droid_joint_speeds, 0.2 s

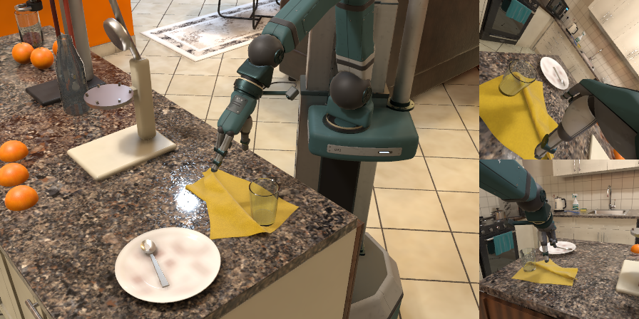R joints 36 2 110 26 -8, 484 -301 100, 1 -12 -99, 87 -49 7, 71, tips 15 -12 123, 15 105 124, 6 43 74. Torso joints 492. Camera 1474 -203 758, -83 -7 -56, -8 100 0

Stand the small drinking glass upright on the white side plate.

[-0.41, 0.13, -0.30, 0.17, 0.25, 0.25, 0.000, 0.000, 0.000, 0.000, 0.000, 0.000, 0.000, 0.000, 0.000, 0.000]
